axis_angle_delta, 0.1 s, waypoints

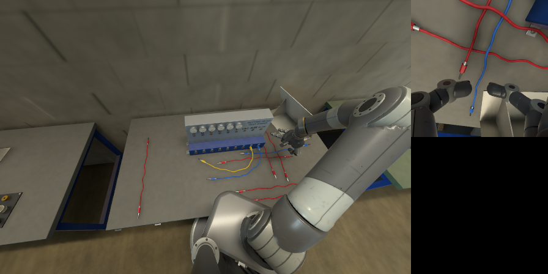R 633 -134 898, 17 -11 -98, 70 72 4, 23, tips 0 -24 158, 30 124 157, 0 22 160, -30 125 157. Base. Head 24 56. Camera 5 185 1697, 51 22 -83, 40 -92 0

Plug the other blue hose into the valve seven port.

position: 1.9 -0.5 -1.6; rotation: 0.03 -0.06 -1.00 7.5; gripper: 2.4; thumb: 0.0 -0.1 0.0; index: 0.0 -0.1 0.0; middle: 0.0 0.1 0.0; ring: 0.0 0.0 0.1
base: 0.0 0.0 0.0
head: -0.6 0.0
